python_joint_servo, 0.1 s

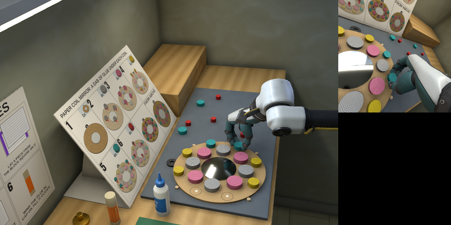R joints -9 13 104 -17 -73 56, 372 -373 36, 0 0 -100, 65 -76 0, 21, tips 15 28 124, 23 65 125, 6 64 125, -10 42 56, -22 42 51. Torso joints 435. Base. Camera 465 486 684, 10 -84 -53, -99 -8 -7
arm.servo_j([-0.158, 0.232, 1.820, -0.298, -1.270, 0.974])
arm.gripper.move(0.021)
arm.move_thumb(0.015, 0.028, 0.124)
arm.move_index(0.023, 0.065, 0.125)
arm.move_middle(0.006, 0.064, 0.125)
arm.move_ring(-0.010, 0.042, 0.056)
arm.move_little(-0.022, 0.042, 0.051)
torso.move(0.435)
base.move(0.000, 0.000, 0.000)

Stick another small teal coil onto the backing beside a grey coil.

arm.servo_j([-0.159, 0.225, 1.816, -0.305, -1.265, 0.974])
arm.gripper.move(0.007)
arm.move_thumb(0.016, 0.039, 0.122)
arm.move_index(0.022, 0.059, 0.124)
arm.move_middle(0.006, 0.059, 0.123)
arm.move_ring(-0.010, 0.042, 0.057)
arm.move_little(-0.021, 0.041, 0.052)
